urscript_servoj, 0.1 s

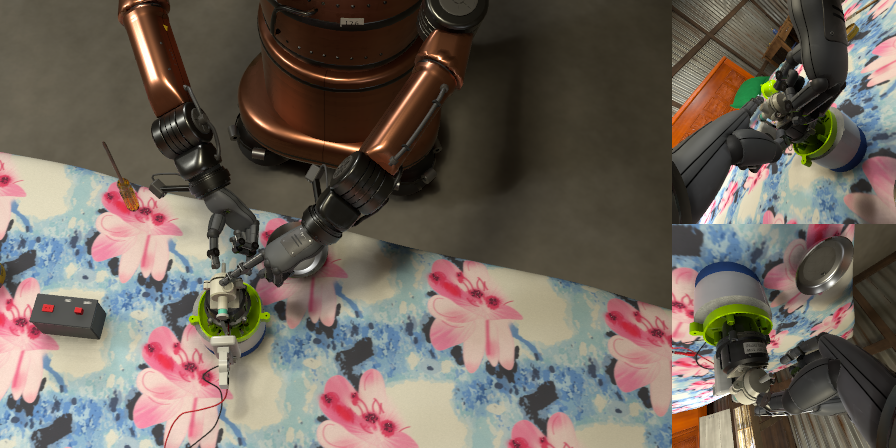R joints 25 99 67 53 110 -21 23, 738 -1 174, 95 26 -14, -29 69 -66, 30, tips 13 10 105, 12 69 105, 6 37 62, -8 34 55. L joints 22 98 73 38 -70 33 -41, 731 62 152, 22 -16 -96, -71 65 -27, 8, tips 19 -60 89, 24 -127 72, 4 -34 54, -8 -32 49. Torso joints 11. Camera 1172 264 1273, -44 -11 -89, -25 97 1
servoj([0.4331, 1.7218, 1.1654, 0.9260, 1.9264, -0.3680, 0.3990]) # right
rq_move(160) # right
set_thumb([0.013, 0.010, 0.105]) # right
set_index([0.012, 0.069, 0.105]) # right
set_middle([0.006, 0.037, 0.062]) # right
set_ring([-0.008, 0.034, 0.055]) # right
servoj([0.3869, 1.7128, 1.2757, 0.6589, -1.2283, 0.5674, -0.7213]) # left
rq_move(229) # left
set_thumb([0.019, -0.060, 0.089]) # left
set_index([0.024, -0.127, 0.072]) # left
set_middle([0.004, -0.034, 0.054]) # left
set_ring([-0.008, -0.032, 0.049]) # left
set_torso([0.011])

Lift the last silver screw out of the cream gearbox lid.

servoj([0.4131, 1.7138, 1.1437, 0.9168, 1.8820, -0.3817, 0.3167]) # right
rq_move(159) # right
set_index([0.012, 0.068, 0.105]) # right
servoj([0.3824, 1.7172, 1.2792, 0.6488, -1.2250, 0.5689, -0.7294]) # left
rq_move(238) # left
set_thumb([0.019, -0.059, 0.089]) # left
set_index([0.022, -0.120, 0.081]) # left
